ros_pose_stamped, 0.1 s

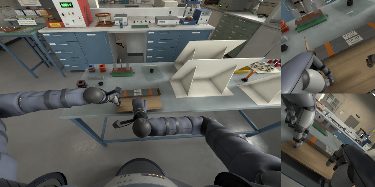R 445 26 27, 42 4 -90, 90 8 43, 18, tips 15 24 124, 15 69 125, 7 44 74, -10 40 66, -21 39 60. L 474 132 25, -7 -30 -95, -99 -9 10, 0, tips 14 -41 124, 17 -52 126, 7 -44 68, -10 -41 60, -21 -40 54. Base. Head 0 49. Camera 128 0 518, 66 0 -75, 0 -100 0
right_pose: {position: {x: 0.4451, y: 0.0265, z: 0.0274}, orientation: {x: 0.659, y: 0.720, z: 0.161, w: 0.147}}
right_gripper: {position: 0.0179}
right_thumb: {thumb_x: 0.0148, thumb_y: 0.0235, thumb_z: 0.1245}
right_index: {index_x: 0.0152, index_y: 0.0693, index_z: 0.1252}
right_middle: {middle_x: 0.0065, middle_y: 0.0436, middle_z: 0.0743}
right_ring: {ring_x: -0.0097, ring_y: 0.0398, ring_z: 0.0656}
right_little: {little_x: -0.0213, little_y: 0.0392, little_z: 0.0598}
left_pose: {position: {x: 0.4742, y: 0.1325, z: 0.0245}, orientation: {x: 0.733, y: -0.661, z: 0.077, w: 0.139}}
left_gripper: {position: 0.0000}
left_thumb: {thumb_x: 0.0143, thumb_y: -0.0406, thumb_z: 0.1240}
left_index: {index_x: 0.0174, index_y: -0.0519, index_z: 0.1257}
left_middle: {middle_x: 0.0066, middle_y: -0.0437, middle_z: 0.0676}
left_ring: {ring_x: -0.0100, ring_y: -0.0410, ring_z: 0.0601}
left_little: {little_x: -0.0213, little_y: -0.0403, little_z: 0.0544}
base: {forward: 0.0000, left: 0.0000, turn_left: 0.000}
head: {pan: 0.000, tilt: 0.850}

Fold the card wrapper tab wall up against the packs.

right_pose: {position: {x: 0.4459, y: 0.0266, z: 0.0269}, orientation: {x: 0.659, y: 0.720, z: 0.159, w: 0.146}}
right_gripper: {position: 0.0173}
right_thumb: {thumb_x: 0.0150, thumb_y: 0.0247, thumb_z: 0.1244}
right_index: {index_x: 0.0146, index_y: 0.0696, index_z: 0.1251}
right_middle: {middle_x: 0.0061, middle_y: 0.0436, middle_z: 0.0736}
right_ring: {ring_x: -0.0098, ring_y: 0.0398, ring_z: 0.0656}
right_little: {little_x: -0.0209, little_y: 0.0391, little_z: 0.0592}
left_pose: {position: {x: 0.4745, y: 0.1322, z: 0.0206}, orientation: {x: 0.733, y: -0.661, z: 0.077, w: 0.138}}
left_thumb: {thumb_x: 0.0149, thumb_y: -0.0441, thumb_z: 0.1230}
left_index: {index_x: 0.0177, index_y: -0.0482, index_z: 0.1242}
left_ring: {ring_x: -0.0101, ring_y: -0.0413, ring_z: 0.0598}
left_little: {little_x: -0.0207, little_y: -0.0403, little_z: 0.0545}
